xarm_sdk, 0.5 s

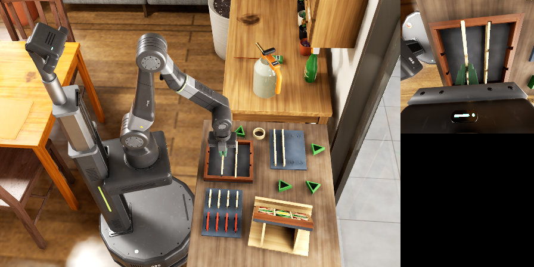R 399 -125 890, 1 0 -100, 96 -27 1, 5. Base. Camera 205 -1106 2343, 7 60 -79, 98 -18 -6
arm.set_servo_cartesian([399.2, -125.4, 889.5, 179.6, -0.1, 74.5])
arm.set_gripper_position(38)
base.move(0.0, 0.0, 0.0)

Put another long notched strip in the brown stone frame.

arm.set_servo_cartesian([394.5, -125.8, 880.5, 179.8, -0.1, 74.5])
arm.set_gripper_position(0)
base.move(0.1, -0.1, 0.0)
